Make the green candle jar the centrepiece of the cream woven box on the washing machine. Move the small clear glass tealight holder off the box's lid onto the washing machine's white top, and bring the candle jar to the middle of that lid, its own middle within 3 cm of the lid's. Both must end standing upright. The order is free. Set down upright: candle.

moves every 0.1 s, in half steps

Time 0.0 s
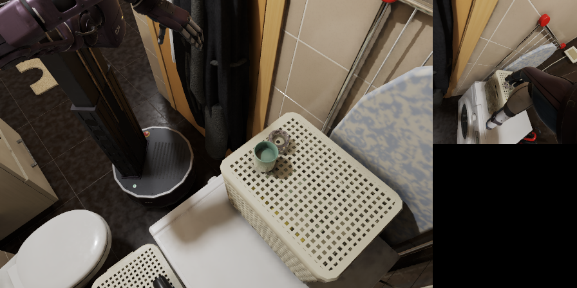C559 R474618401500600500600500493080t513490603i518589604m503590605r489590602l476588586e396584364

R501500502
R502504499501502498500
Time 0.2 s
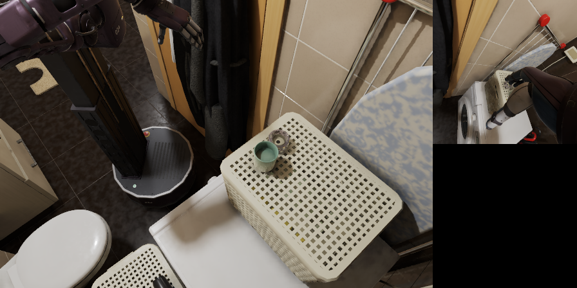C559 R474618401500600500600500493080t513490603i518589604m503590605r489590602l476588586e396584363

R507508489503504497500
R513518475506510493500
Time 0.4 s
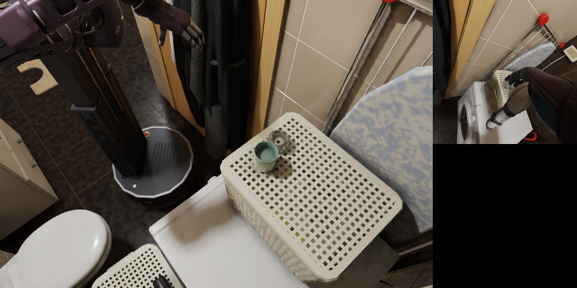C559 R475619400501600501600499492080t513490603i518589604m503590605r489590602l476588586e396585363

R522528456511518489500
R527536445517524484500
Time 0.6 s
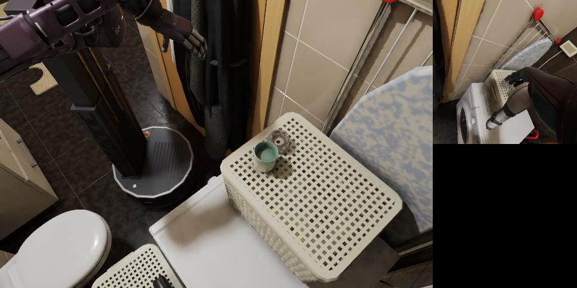C559 R477622395506600505599495485080t513490603i518589604m503590605r489590602l476588586e396589361

R528538443520528481500
R527538445520528479500
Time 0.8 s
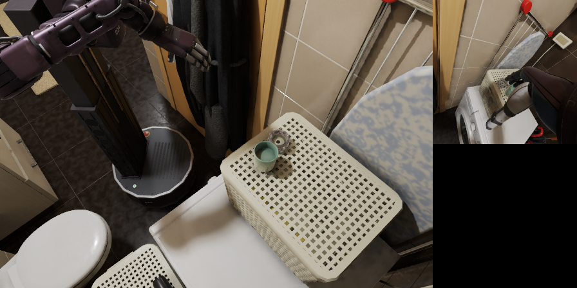C559 R480626390512599512597491476080t513490603i518589604m503590605r489590602l476588586e395596357

R524534451518530478500
R523532454518530478500
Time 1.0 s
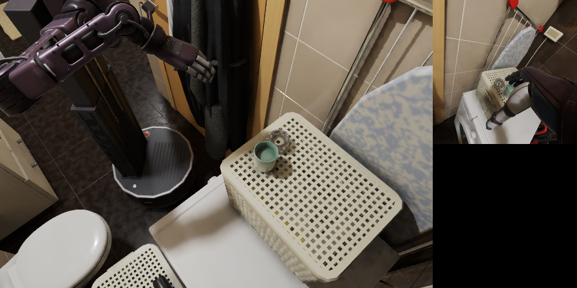C559 R482629385521596516593486466080t513490603i518589604m503590605r489590602l476588586e395605354

R523530461518530480500e494570484
R523530463518528480500e474520497
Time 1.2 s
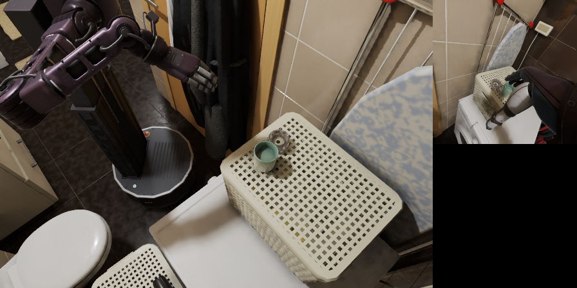C559 R485632381528594520588483457080t513490603i518589604m503590605r489590602l476588586e395614351

R519528460518530480500e462488504
R517528459518530478500
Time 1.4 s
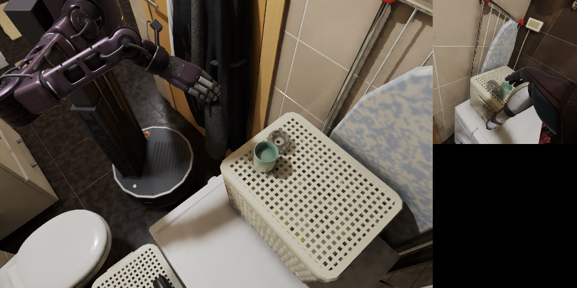C559 R487634377537590523583480447080t513490603i518589604m503590605r489590602l476588586e391613352

R517530459520532479500
R520532458520530479500
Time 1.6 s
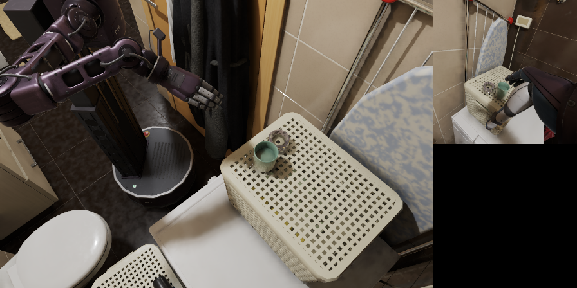C559 R489637373545586525575478438080t513490603i518589604m503590605r489590602l476588586e389612352

R522532458520530479500
R522530458520530479500
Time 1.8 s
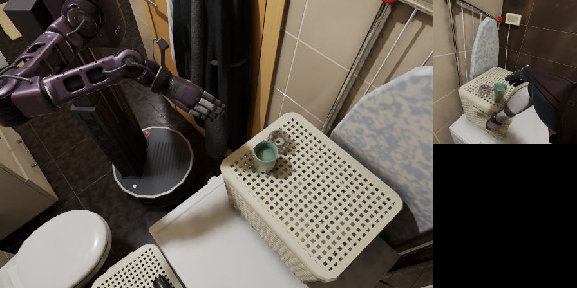C559 R491640369553581526568478430080t513490603i518589604m503590605r489590602l476588586e388612352

R522532458520532479500
R522534456520532479500
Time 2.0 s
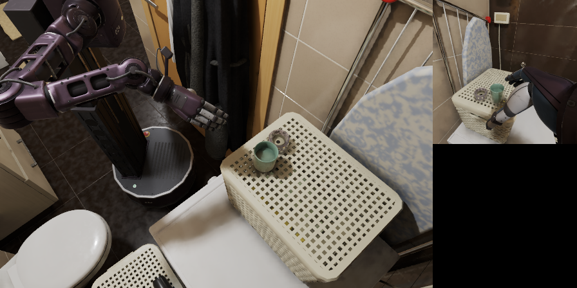C559 R493643365561575525559479422080t513490603i518589604m503590605r489590602l476588586e388614352

R525536455520530479500
R526538449520530479500
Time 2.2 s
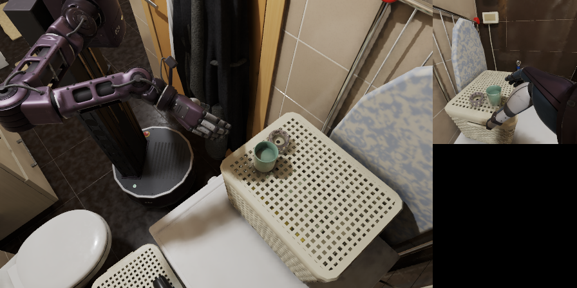C559 R496646360568569524550480416080t513490603i518589604m503590605r489590602l476588586e389616351

R529542446520530479500
R533544441518528480500
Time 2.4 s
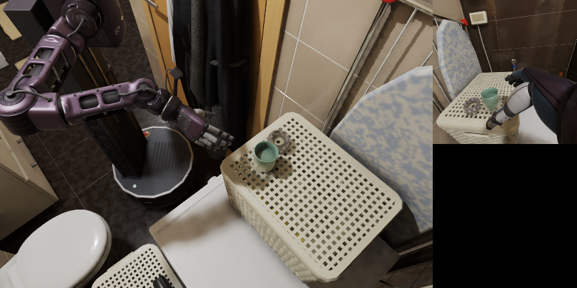C559 R499650355575563522540483410080t513490603i518589604m503590605r489590602l476588586e391619351

R535544439515522483500
R532540444509516490500
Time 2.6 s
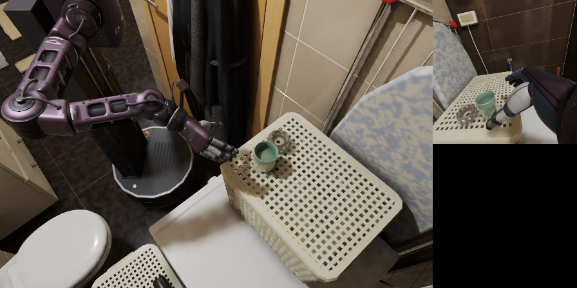C559 R502654349579558520534486407080t513490603i518589604m503590605r489590602l476588586e394622350

R521530460
R512516478
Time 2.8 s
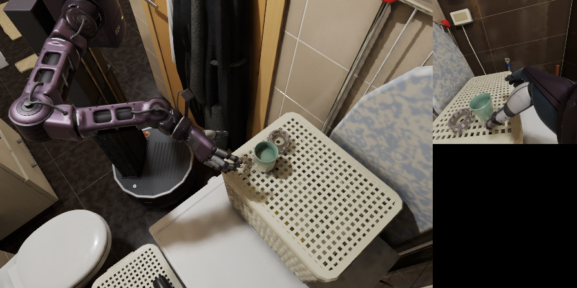C559 R505657345580557518531486406080t513490603i518589604m503590605r489590602l476588586e396625350

R504506493
hold
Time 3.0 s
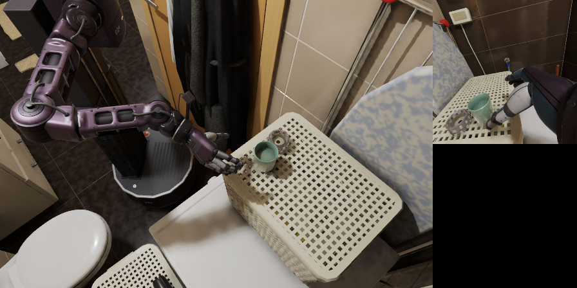C559 R505657344580557518531486406080t513490603i518589604m503590605r489590602l476588586e397626350

R499498502
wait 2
R508502500
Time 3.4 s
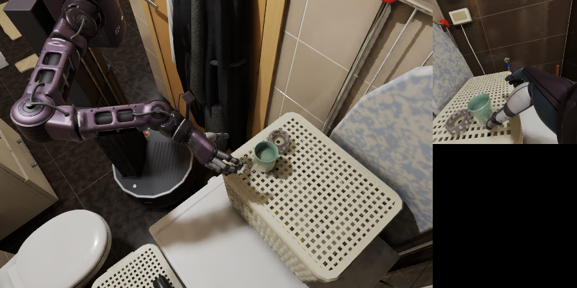C559 R505657344580557518531486406080t513490603i518589604m503590605r489590602l476588586e397626350

R517506498
R534514497
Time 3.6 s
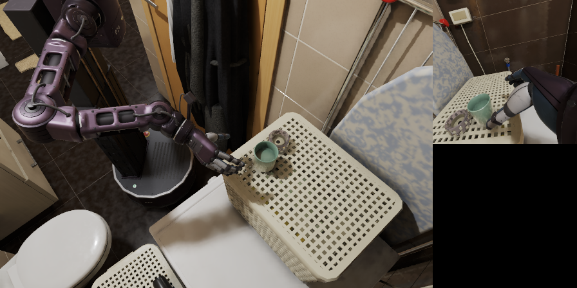C559 R506657344580557518531486406080t513490603i518589604m503590605r489590602l476588586e398627350

R548524499
R557532503
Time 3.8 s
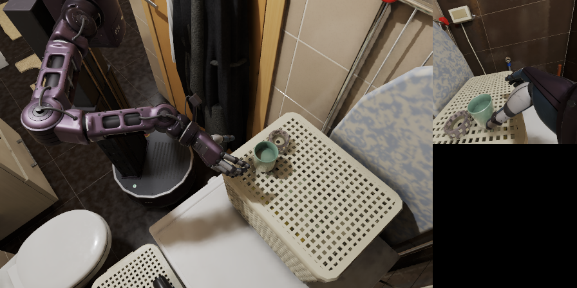C559 R510659344580557518531486406080t513490603i518589604m503590605r489590602l476588586e401631350

R559538510
R558540516
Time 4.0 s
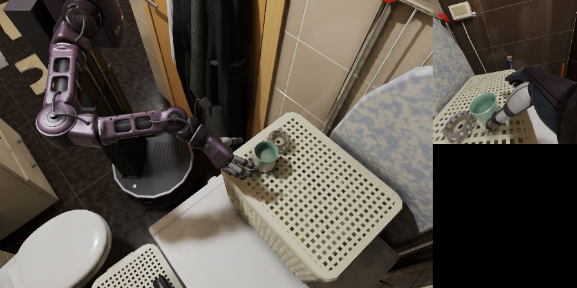C559 R514662344580557518531486406080t513490603i518589604m503590605r489590602l476588586e406636351

R556540522
R552538521
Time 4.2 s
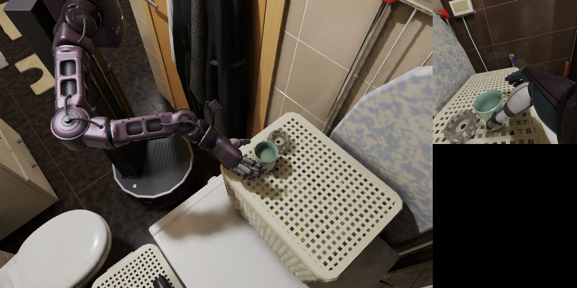C559 R521667346580557518531486406080t513490603i518589604m503590605r489590602l476588586e412641353

R549534519t500503501i500497501m500496500r500496500l500497501
R536526514t500505501m500499500
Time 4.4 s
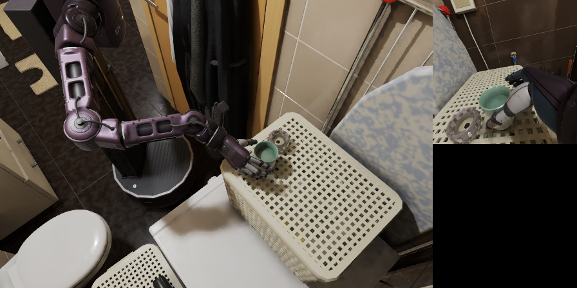C559 R526670347580557518531486406080t513490603i518589604m503589605r489589602l476587586e416645355

R524516511t500503501i500497501m500497500l500498501
R509508506t500508502i500495501m500497500
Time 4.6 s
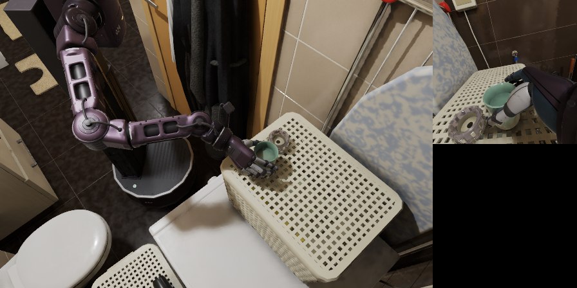C559 R529672348580557518531486406080t513493604i518586605m503588605r490586602l476585587e419647356

Rt500499500i500499500m500498500
Rt500499500
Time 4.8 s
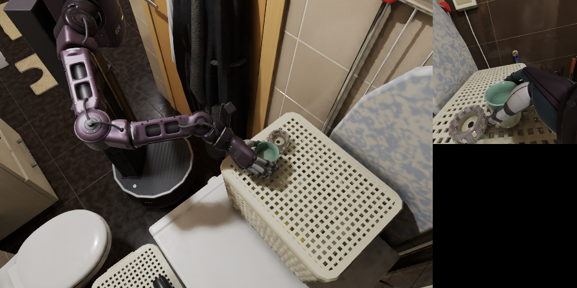C559 R529673348580557518531486406077t513495605i518584606m503586605r490586602l476585587e419647356

R499498502i500498499m500495500r500495500
Ri500495500
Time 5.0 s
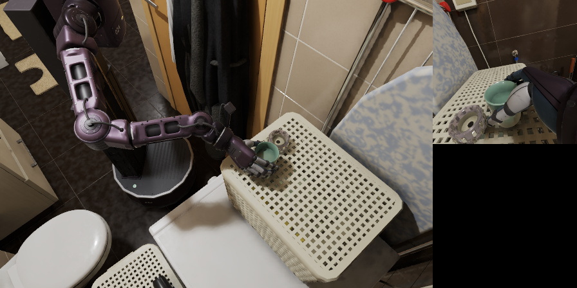C559 R529673348580557518531486406078t513493604i518584605m503585605r490585602l476585587e419647356

Ri500495500m500495500r500495500
Ri500495500m500495500r500495500
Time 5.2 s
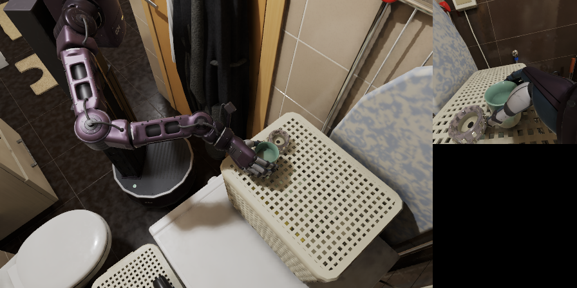C559 R529673348580557518531486406075t513493604i518580605m503581605r490581602l476585587e420647356

Ri500495500m500495500r500495500
Ri500495500m500495500r500495500
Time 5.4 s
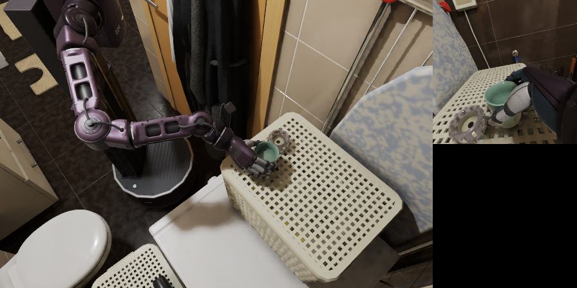C559 R529673348580557518531486406072t513493604i518577605m503578605r490578602l476585587e420647356

Ri500495500m500495500r500495500l500503499
Ri500495500m500495500r500495500
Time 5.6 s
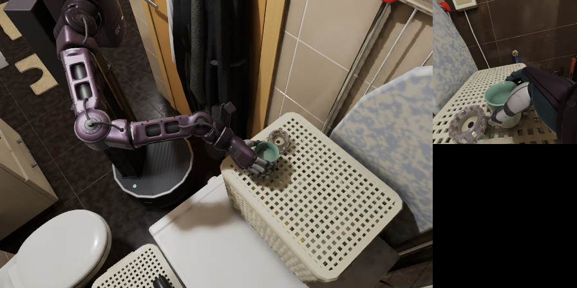C559 R529673348580557518531486406069t513493604i518574605m503575605r490575602l476586587e420647356

Ri500495500m500495500r500495500
Ri500501500m500495500r500495500
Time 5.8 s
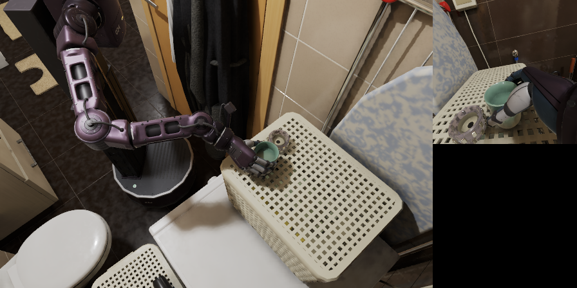C559 R529673348580557518531486406066t513493604i518572605m504572605r490572602l477587586e420647356

Rm500495500r500495500
Rt500501500i500499500m499500500r500495500l500499500
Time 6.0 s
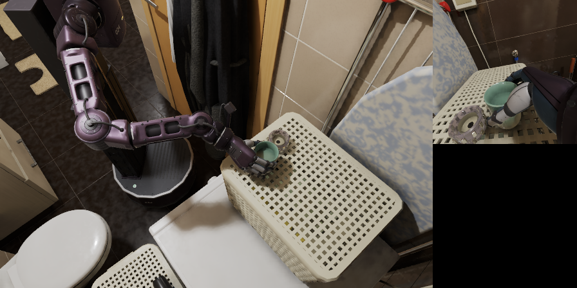C559 R529673348580557518531486406066t513492604i518573605m504570605r490569602l477587586e420647356

Rt500509502i500494500m500499500
Rt500518503i500490500m500497499l500499501
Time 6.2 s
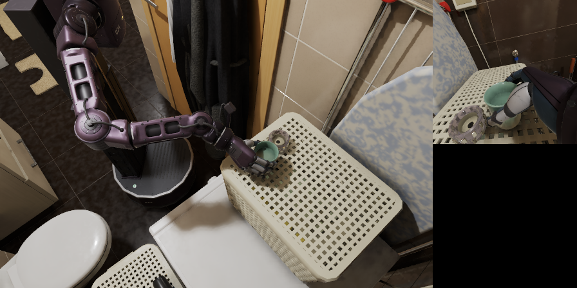C559 R529673348580557518531486406064t513494605i518571605m503570605r490567602l477584588e420647356

Rt500523502i500488499m500494499l500498501
Rm500493499r500496499
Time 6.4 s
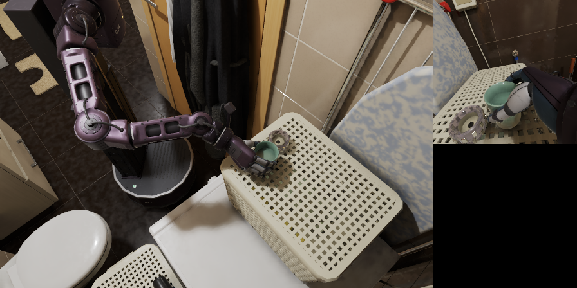C559 R529673348580557518531486406059t513499606i518571605m503570605r490567602l477583588e420647356

Ri500487499m500492499l499500500
Rl500501500
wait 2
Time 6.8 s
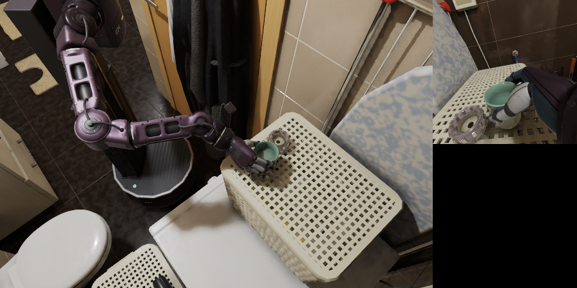C559 R529673348580557518531486406058t513498605i518570605m503569605r489566602l477583589e420647356

Rl500499501
hold
R496498505
hold
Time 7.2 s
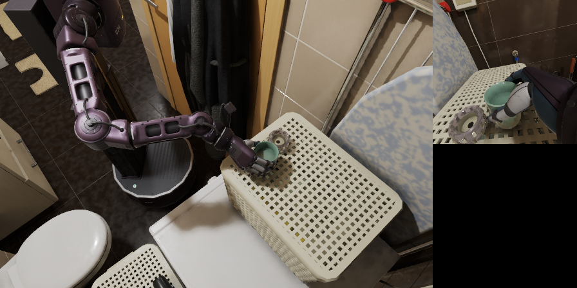C559 R529673348580557518531486406058t513499605i518570605m503569605r489566602l477582589e419647356

hold
hold
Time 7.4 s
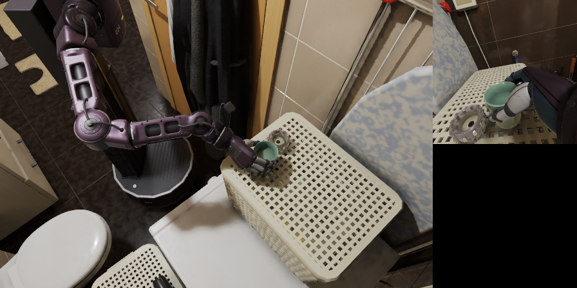C559 R529673349580557518531486406058t513498605i518570605m503569605r489566602l477582589e419647356

R499488502
R499478504
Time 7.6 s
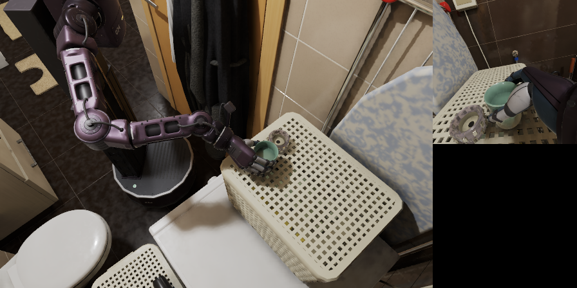C559 R529672349580557518531486406058t512498605i518570605m503569605r489566602l477582589e419647356

R499460504
R497450503
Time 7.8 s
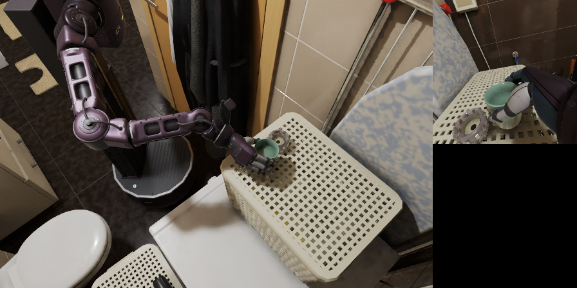C559 R529670349580557518531486406058t512498605i518570605m503569605r489566602l477582589e419646356

R498450501
R498462501
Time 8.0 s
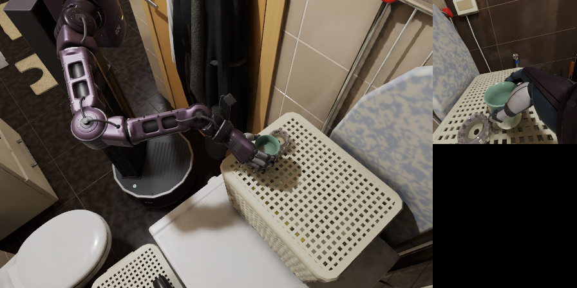C559 R529664349580557518531486406058t512498605i518570605m503569605r489566602l477582589e419645355

R499478502
R499490504
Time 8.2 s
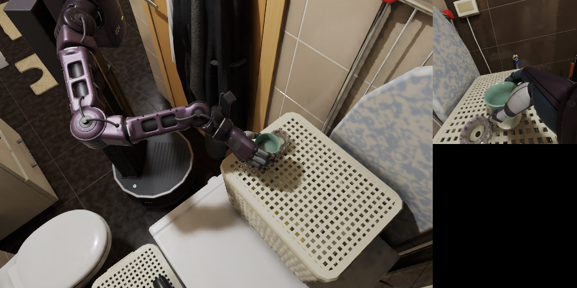C559 R529663349580557518531486406058t512498605i518570605m503569605r489566602l477582589e419644355

hold
hold
R504498499
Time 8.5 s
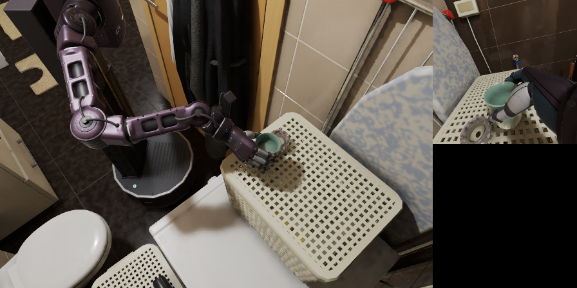C559 R529663349580557518531486406058t512498605i518570605m503569605r489566602l477582589e419644355

R514498494500502500500t501518502i499488499l500501500
R531498486500504500500
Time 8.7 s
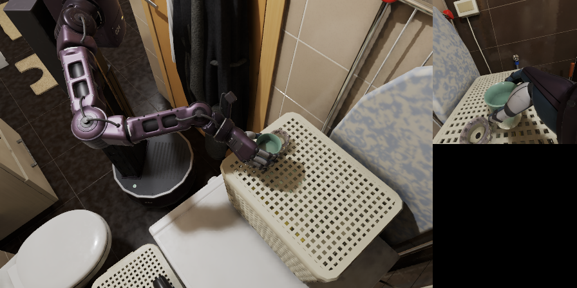C559 R530663348580557518531486406059t512498605i518570605m503569605r489566602l477583589e420644356

R548498478500508500500
R567498468501514498500m500494499l500499501e572510532
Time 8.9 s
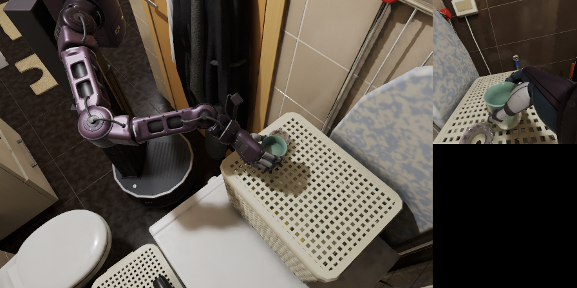C559 R534663346580557516529486405059t513498605i517570605m503569605r489566602l477582589e425646358

R579500461501518498500e589508545
R586504457500518500500
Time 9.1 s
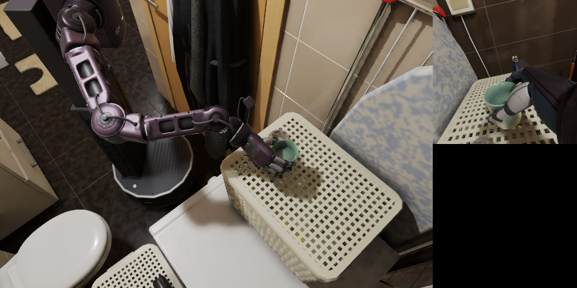C559 R541663342582556512524486404059t513498605i517570605m503569605r489566602l477582589e432646361

R584512459500516500500
R569524467498512499500
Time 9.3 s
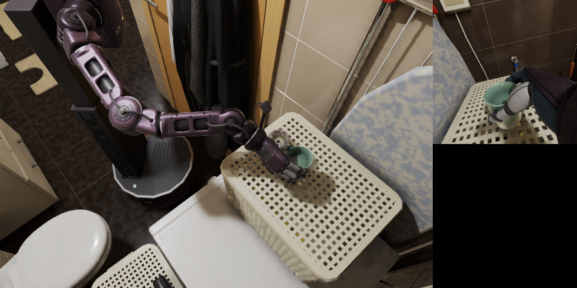C559 R550664338582557509519487403059t513498605i517570605m503569605r489566602l476581589e442646368

R548534476498508499500
R524538488
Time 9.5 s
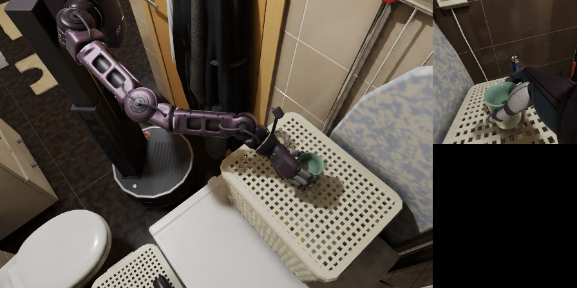C559 R556667335582557506517486402059t513498605i517570605m503569605r489566602l476581589e450646374

R507534496
R498524501
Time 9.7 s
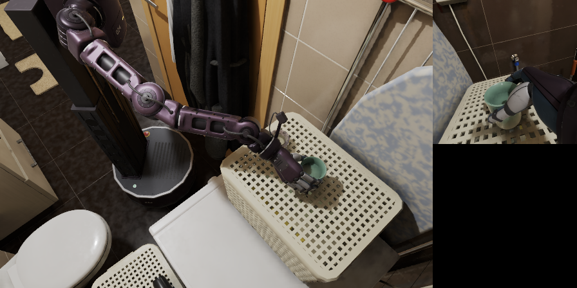C559 R557671334582557506516486402059t513498605i517570605m503569605r489566602l476581589e453646377

R495514503
hold
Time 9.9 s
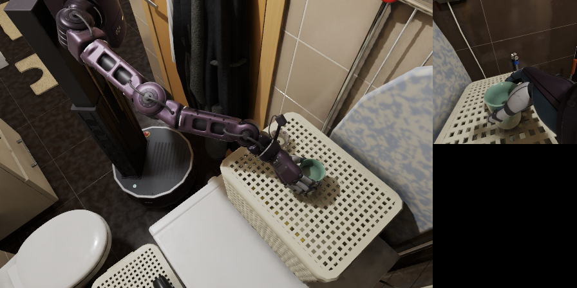C559 R557672334582557506516486402059t513498605i517570605m503569605r489566602l476581589e453647378

R497500503t500518502r501497500l500501500
hold
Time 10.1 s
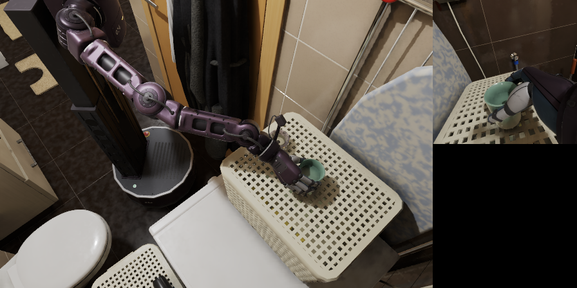C559 R557673334582557505516486402059t513498605i517570605m503569605r489566602l476582589e453647378

hold
Rt499518501l500499501
Rt500509501i500494499m500497499r500498500
Rt500499500i500499500m500499500r499500500l500501500
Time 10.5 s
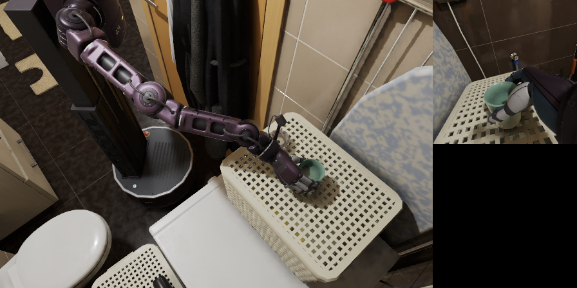C559 R557673334582557505516486402059t513498605i517570605m503570605r490566602l476581589e454647378

R498496501t500497500i500502500m500502500r500502500l500503499
Rt500496499i500504500m500504500r500505500l500504498
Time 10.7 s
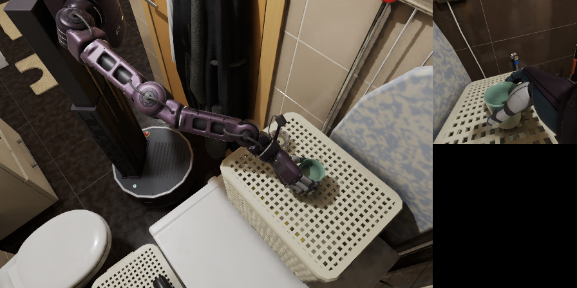C559 R557673334582557505516486402064t513494605i517572605m503571606r489567602l476583589e454647378

Rt500497499i500514500m500517500r501515500l500506497
R497498503t500496499i500517499m500520500r500521500
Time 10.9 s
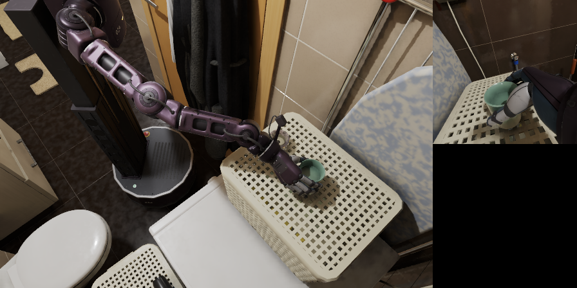C559 R557673334582557505516486402075t513493604i517580606m503580606r490576603l476586587e454647378

Ri500512499m500515499
Ri500505498m500506499r500510499
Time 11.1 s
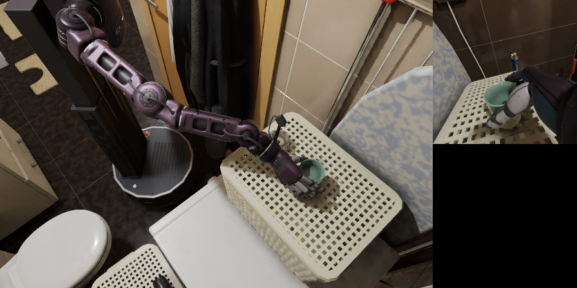C559 R557673334582557505516486402080t513490604i517588604m503590605r490588602l476588586e454647378

Rt500499500
hold
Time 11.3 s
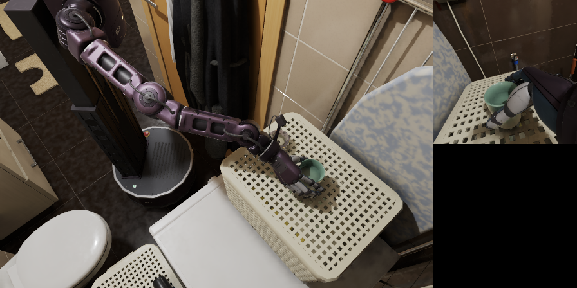C559 R557673334582557505516486402080t513490603i517586605m503590605r490590602l476588586e454647378

Rm501499500
R497496503
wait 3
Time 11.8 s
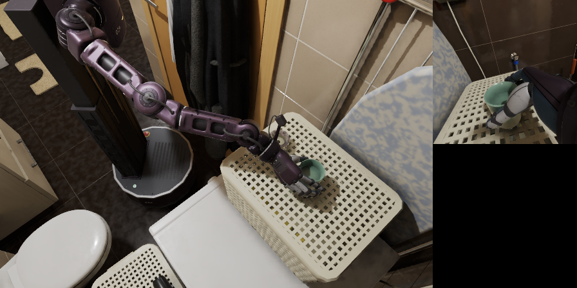C559 R557672334582557505516486402080t513490603i517586605m504589605r490590602l476588586e454647378

R489492501
R477484500
